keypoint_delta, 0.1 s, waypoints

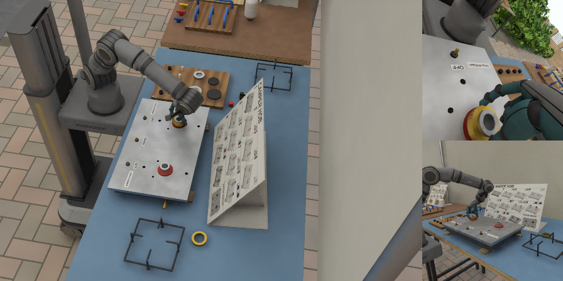R -81 1164 1103, 0 100 0, -34 0 94, 17, tips -5 18 105, 31 60 105, 5 37 60. Base. Camera 1229, 2 76 65, 100 -3 0

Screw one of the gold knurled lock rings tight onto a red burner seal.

R500500498495501518505500491t508508501i496492499m500500499 B501500500
